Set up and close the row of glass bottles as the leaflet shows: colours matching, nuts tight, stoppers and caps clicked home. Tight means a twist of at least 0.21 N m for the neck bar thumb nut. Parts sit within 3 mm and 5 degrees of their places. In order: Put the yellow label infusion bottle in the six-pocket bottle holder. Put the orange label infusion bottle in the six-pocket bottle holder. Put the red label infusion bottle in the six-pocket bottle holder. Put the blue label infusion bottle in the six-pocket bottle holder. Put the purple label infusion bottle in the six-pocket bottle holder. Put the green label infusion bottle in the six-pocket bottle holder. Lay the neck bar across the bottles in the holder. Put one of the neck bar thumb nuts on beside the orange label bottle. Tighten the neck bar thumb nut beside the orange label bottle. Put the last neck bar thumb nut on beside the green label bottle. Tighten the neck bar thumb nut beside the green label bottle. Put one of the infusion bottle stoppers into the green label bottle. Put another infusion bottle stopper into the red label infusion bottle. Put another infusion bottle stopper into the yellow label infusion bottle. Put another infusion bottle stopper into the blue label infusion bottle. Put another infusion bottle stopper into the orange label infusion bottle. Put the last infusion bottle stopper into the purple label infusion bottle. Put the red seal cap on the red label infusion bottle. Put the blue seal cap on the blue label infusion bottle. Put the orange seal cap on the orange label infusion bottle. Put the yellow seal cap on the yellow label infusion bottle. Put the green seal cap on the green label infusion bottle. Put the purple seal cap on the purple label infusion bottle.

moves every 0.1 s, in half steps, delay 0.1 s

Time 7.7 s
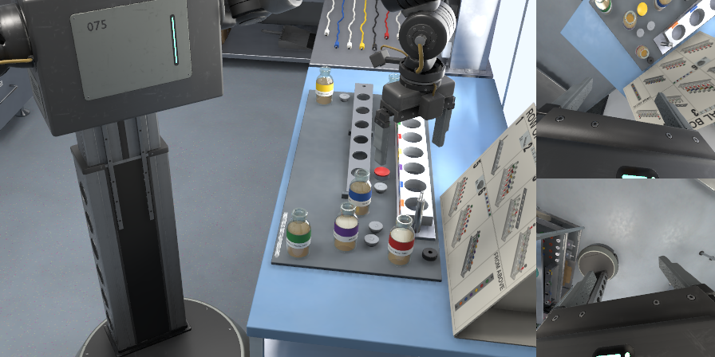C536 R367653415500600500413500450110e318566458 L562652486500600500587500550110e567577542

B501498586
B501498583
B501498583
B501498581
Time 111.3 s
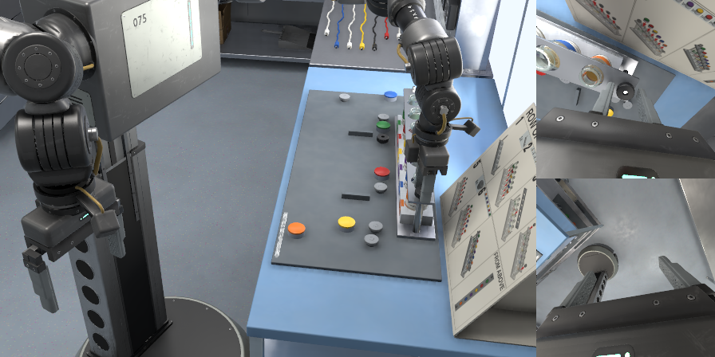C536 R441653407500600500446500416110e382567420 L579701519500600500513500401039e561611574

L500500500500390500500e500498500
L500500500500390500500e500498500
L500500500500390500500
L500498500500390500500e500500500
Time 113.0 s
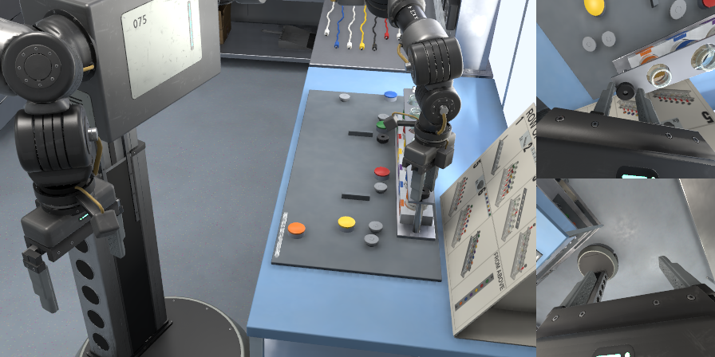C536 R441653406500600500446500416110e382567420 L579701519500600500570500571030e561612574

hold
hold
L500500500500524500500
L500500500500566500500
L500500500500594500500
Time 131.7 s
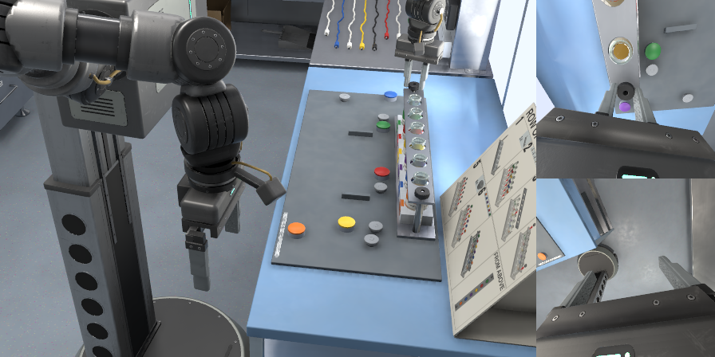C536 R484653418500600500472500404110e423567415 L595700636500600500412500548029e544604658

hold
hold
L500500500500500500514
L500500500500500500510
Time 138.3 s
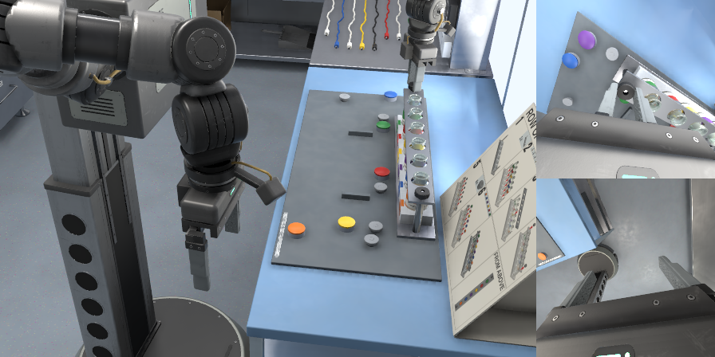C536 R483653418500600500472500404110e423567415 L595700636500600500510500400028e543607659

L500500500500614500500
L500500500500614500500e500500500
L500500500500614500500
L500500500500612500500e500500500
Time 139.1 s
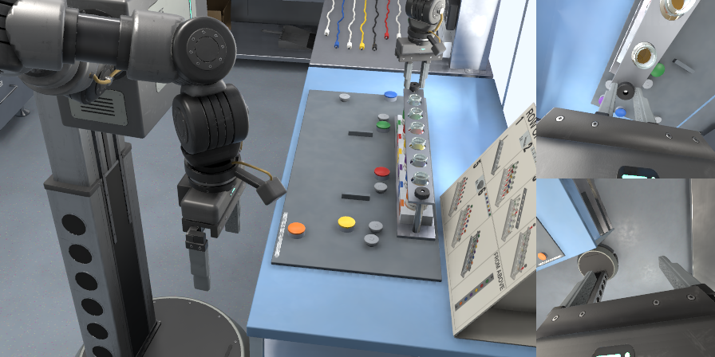C536 R484653418500600500472500404110e423567414 L595700636500600500401500489028e543606659

L500500500500566500500
L500500500500526500500
hold
hold
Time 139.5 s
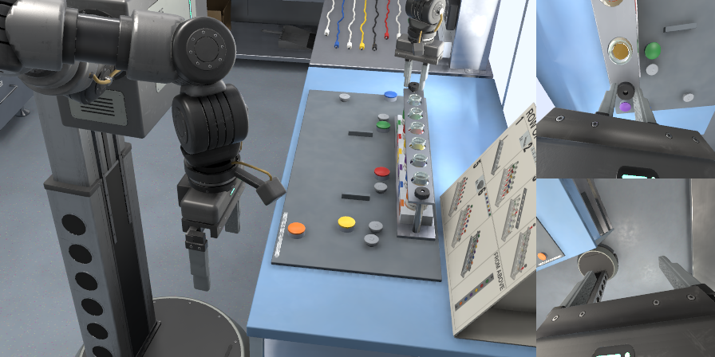C536 R483653418500600500472500404110e423567414 L595700636500600500412500548028e544604658

L500500500500500500514
L500500500500500500511
hold
hold
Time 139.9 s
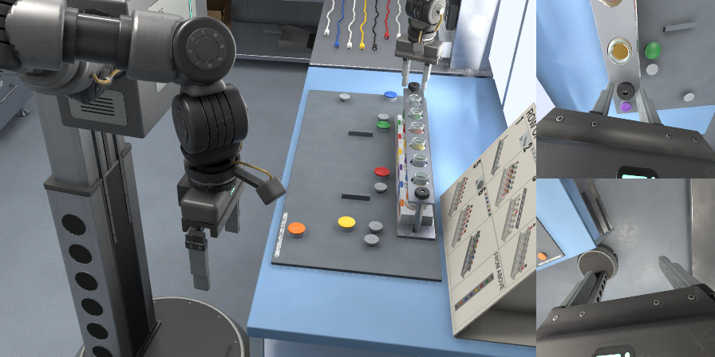C536 R483653418500600500472500404110e423567414 L595700636500600500413500549042e544604658

L498500502500492500500
L498500500500454500500
L500500500500412500500
L502500500500392500500
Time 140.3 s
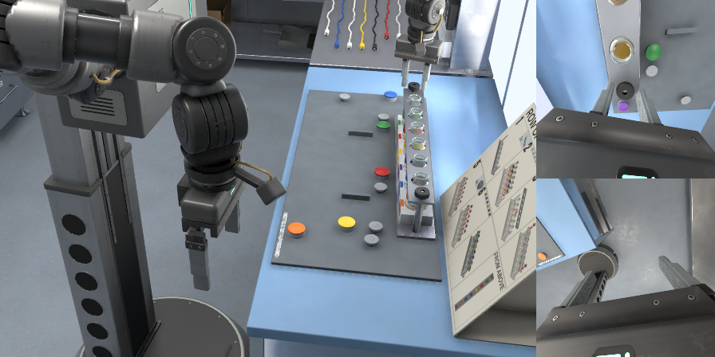C536 R483653418500600500472500404110e423567414 L595700636500600500407500536039e544605658

L500500500500388500500
L500500500500388500500
L500500500500388500500
L500500500500388500500
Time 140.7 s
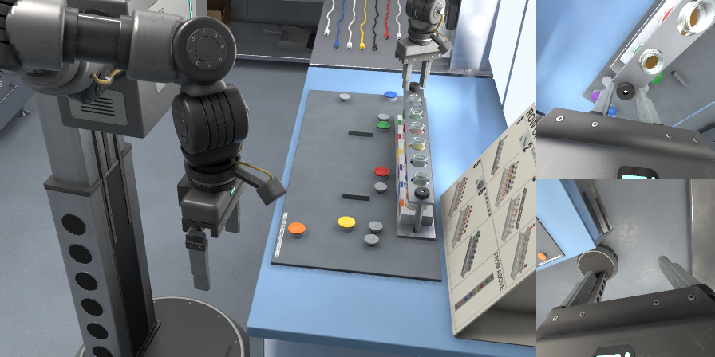C536 R484653418500600500472500404110e423567414 L595700636500600500410500457039e543609660

L498500500500388500500e498506504
L498500500500386500500
L500500500500386500500e500498500
L500500502500388500500
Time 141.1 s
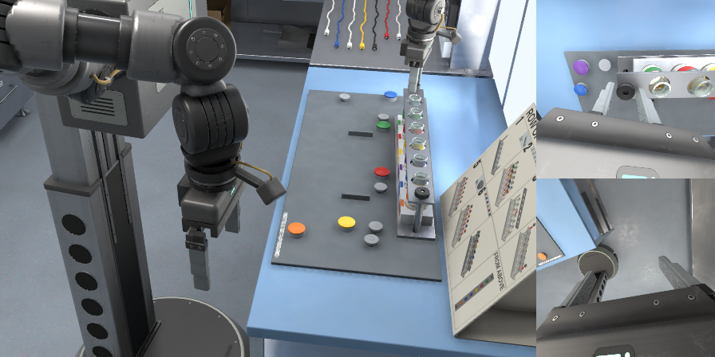C536 R483653418500600500472500404110e423567414 L595700636500600500472500404039e543612661

L500498500500388500500e500494500
L498500500500388500500
L502498498500388500500e500496500
L500502502500386500500
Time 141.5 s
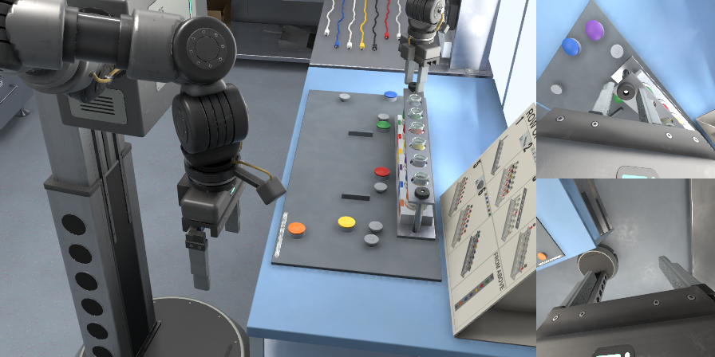C536 R484653418500600500472500404110e424567414 L595700636500600500551500414039e543611661

L500498500500386500500e500494498
L498500502500388500500
L500498500500388500500e500496500
L500500500500388500500
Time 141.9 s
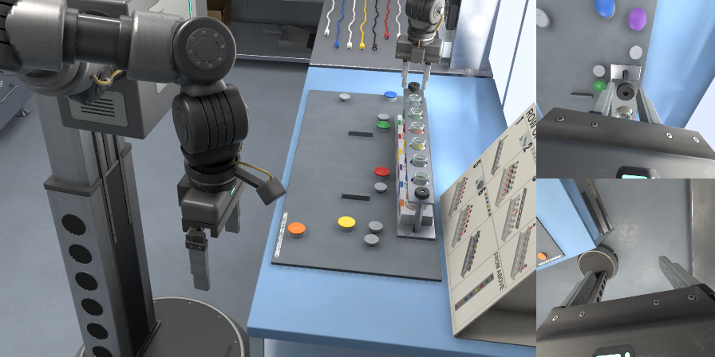C536 R484653418500600500472500404110e423567415 L595700636500600500596500471039e543612661

L500500498500388500500e502496496
L498502500500386500500
L500498500500386500500e500496500
L498500502498388500500
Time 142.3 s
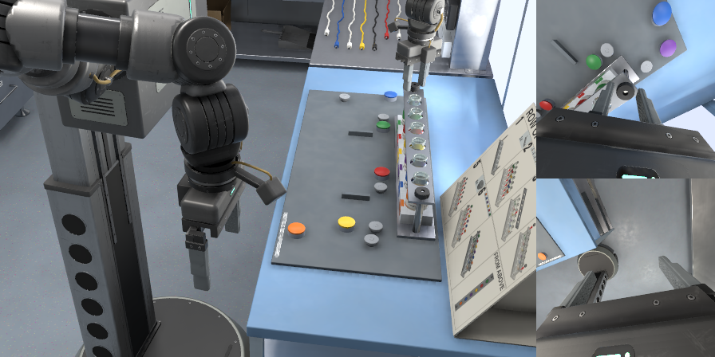C536 R484653418500600500472500404110e423567415 L595700636501600500581499559039e543612661

L500498500498388500500e500496500
L500502500500386500500
L502500498500388500500e502496496
L500502500500388500500
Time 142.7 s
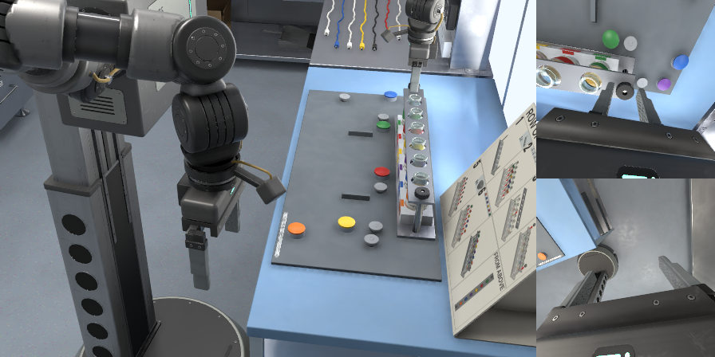C536 R483652418500600500472500404110e424567414 L595700636500600500520500598039e543612661

L500496500500394500500
L498498502498434500500e498506502
L500500502498476500500
L500500500500496500500
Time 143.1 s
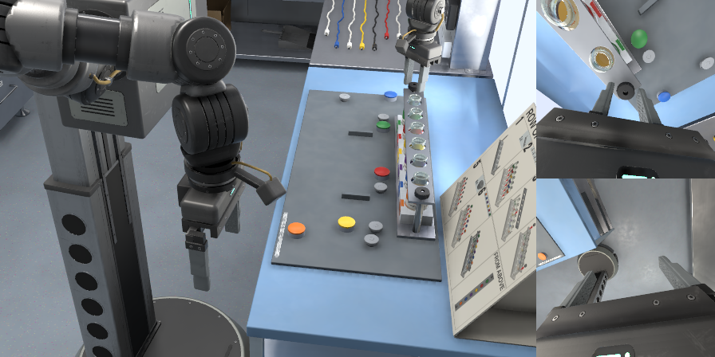C536 R483653418500600500472500404110e423567415 L595700636500600500444500583039e543613661

hold
hold
L500500500500500500480
hold
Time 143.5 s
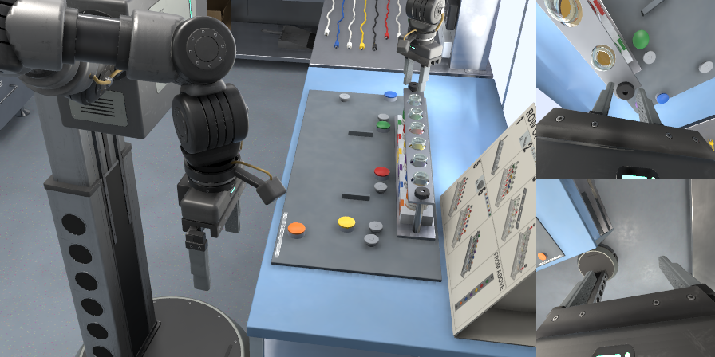C536 R484653418500600500472500404110e423567415 L595700636500600500442500582039e543613661

hold
hold
L498500500500508500500
L498500500500546500500
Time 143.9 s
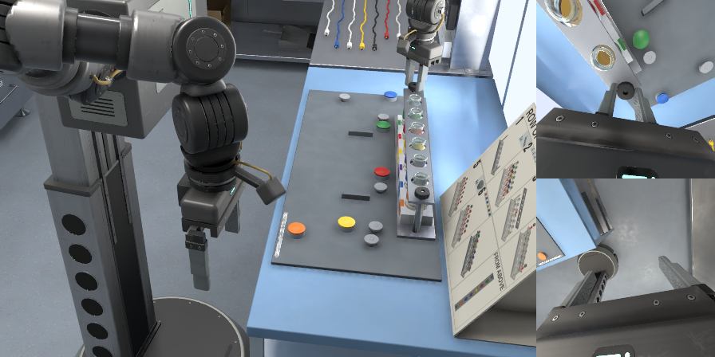C536 R483653418500600500472500404110e423567415 L595700636500600500442500582029e543613661

L498500500500588500500
L498500500500610500500e500480498
L498500500500614500500
L498500500500614500500
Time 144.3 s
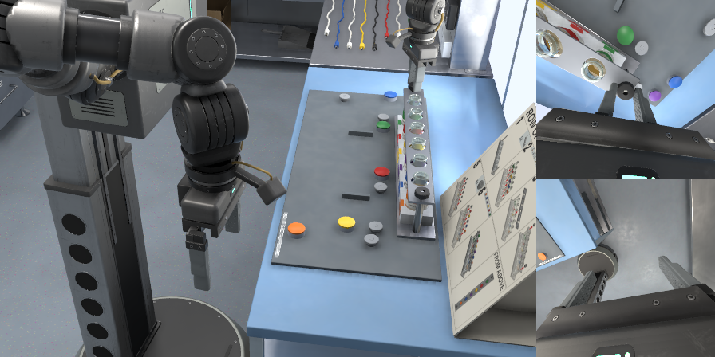C536 R484653418500600500472500404110e423567415 L595700636500600500492500600029e543610660

L498500500500612500500
L498500502500614500500
L498500502500614500500
L498500502502614500500e500500500
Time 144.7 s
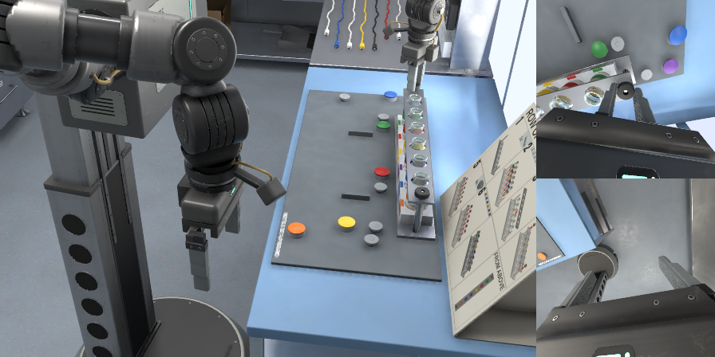C536 R484653418500600500472500404110e423567414 L595700635500600500568500573029e543607660

L500500502502612500500
L500500502500614500500e500500500
L500500502500614500500
L500500502502612500500e500500500
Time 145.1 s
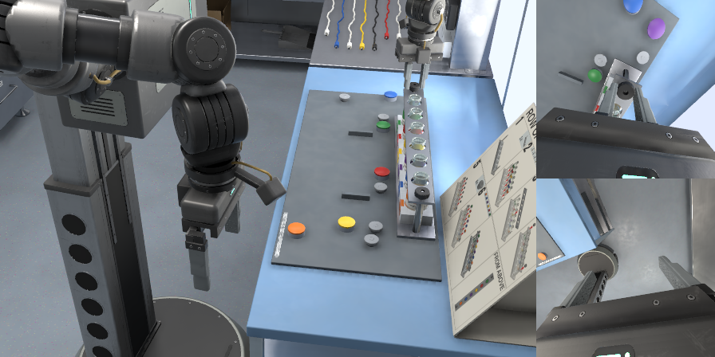C536 R483653418500600500472500404110e423567415 L595700635500600500600500498029e543607659

L500500502502612500500e498504504
L500500502500614500500
L500500502500614500500e500500500
L500500502500612500500
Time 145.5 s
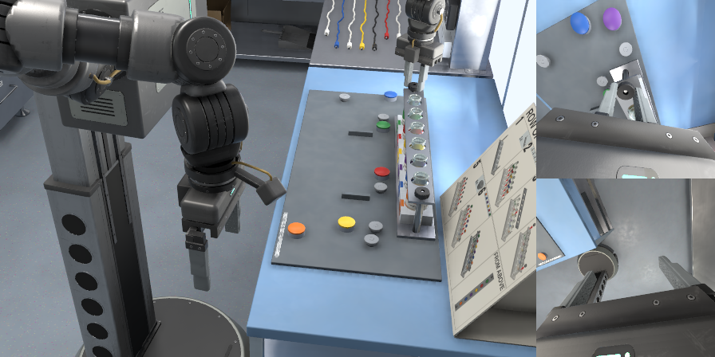C536 R483653418500600500472500404110e423567415 L595700635500600500566500425029e543607659

L500500502500614500500e498502504
L500500502500614500500
L500500502500614500500e500500500
L500500502500614498500
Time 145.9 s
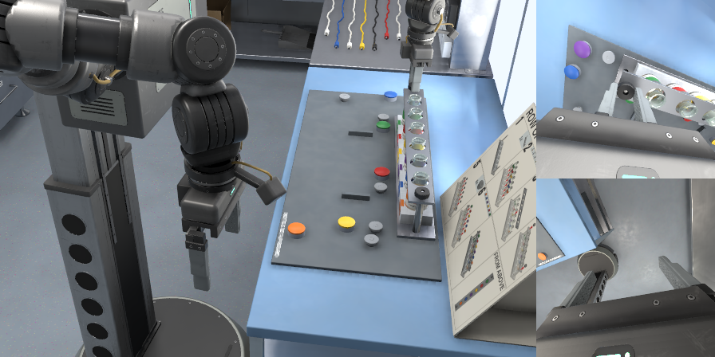C536 R484653418500600500472500404110e423567414 L595700636500600500489500401029e543607659

L500500500500614500500e500500500
L500500500502614500500e500508502
L500500500500614500500
L500500500500614500500e500500500
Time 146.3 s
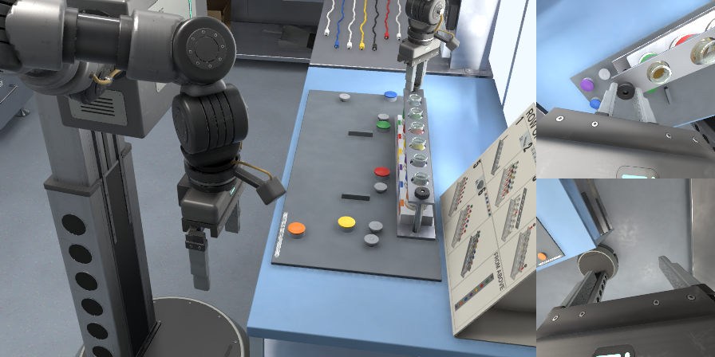C536 R484653418500600500472500404110e423567414 L595701636500600500419500441029e543607659

L500500500500612498500
L500500500500614500500
L500500500500606500500
L500500500500568500500
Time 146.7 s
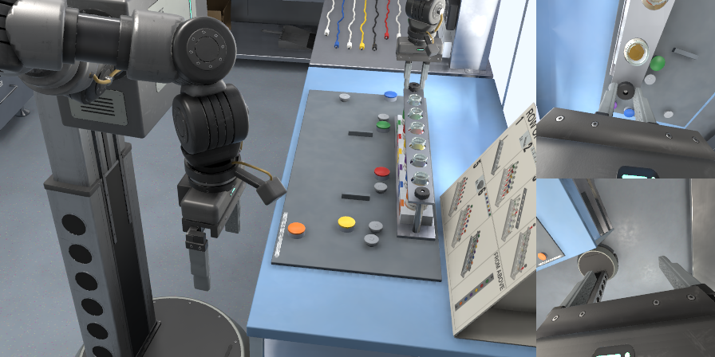C536 R484653418500600500472500404110e423567414 L595701636500600500402500520029e544606659

hold
hold
hold
L500500500500500500515
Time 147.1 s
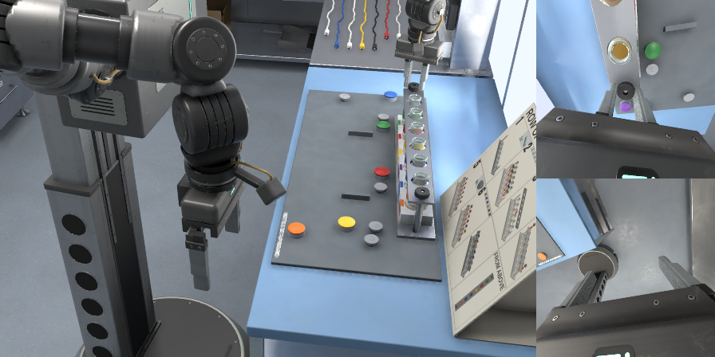C536 R483653418500600500472500404110e423567414 L595701636500600500413500548029e544604658

L500500500500500500510
hold
hold
L500500500500474500500
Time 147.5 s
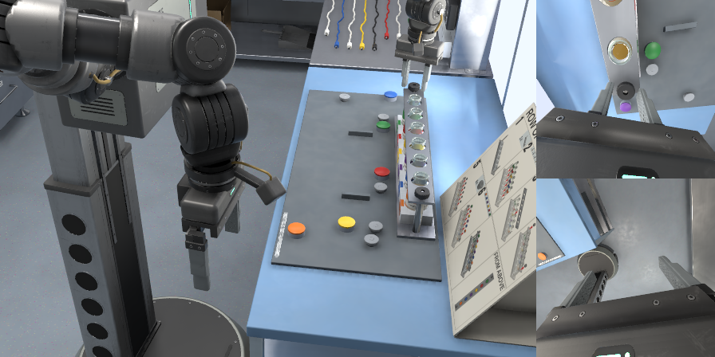C536 R483653418500600500472500404110e423567414 L595701636500600500413500549039e544604658

L498500500500430500500
L498500500500398500500
L500500500500390500500
L500500502500388500500
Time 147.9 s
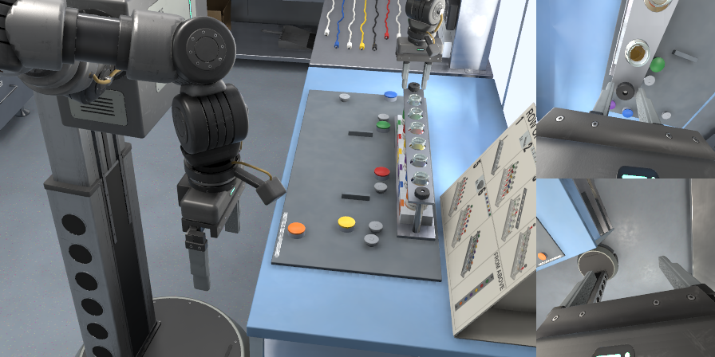C536 R483653418500600500472500404110e423567414 L595701636500600500400500497039e543607659

L500500500500386500500
L500500500500388500500
L500500500500390500500e500508500
L500500500500386500500
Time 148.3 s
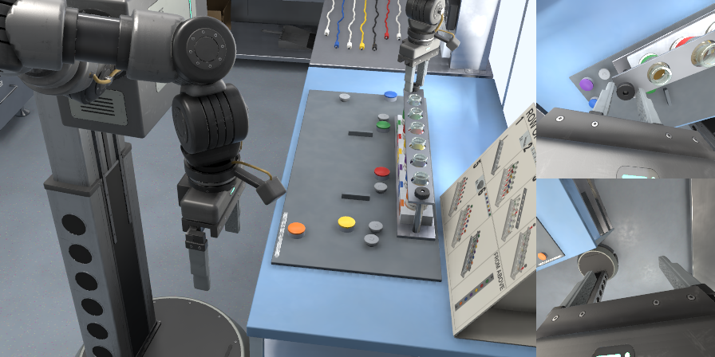C536 R483653418500600500472500404110e423567414 L595701636500600500435500424039e543611660

L500500500500386500500e500502500
L498500500500388500500e500496500
L500500500500386500500
L500500500500386500500e500500500
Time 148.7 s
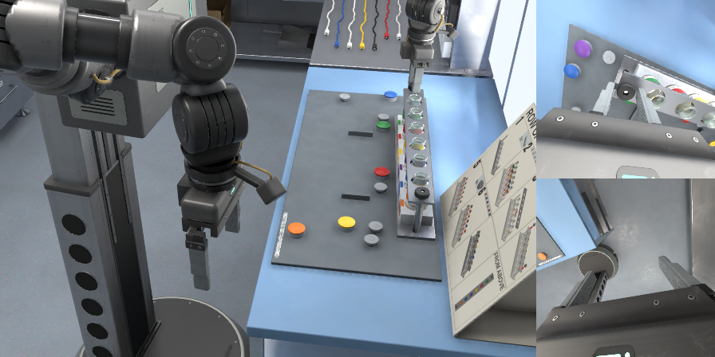C536 R484652418500600500472500404110e423567415 L595701636500600500512500401039e543611661

L500500502500386500500e500494498
L500498500500388500500
L498498500500388500500e500502500
L498500500500388500500e500496500
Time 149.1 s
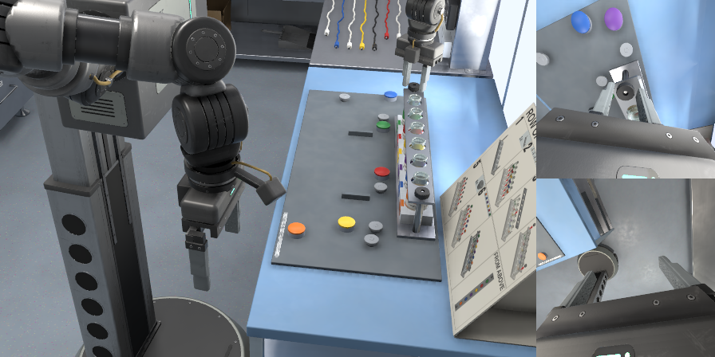C536 R483653418500600500472500404110e423567415 L595701636500600500582500442039e543612661

L500500500500386500500
L500502500500386500500e500500500
L500500500500386500500
L500498498500388500500e502498496
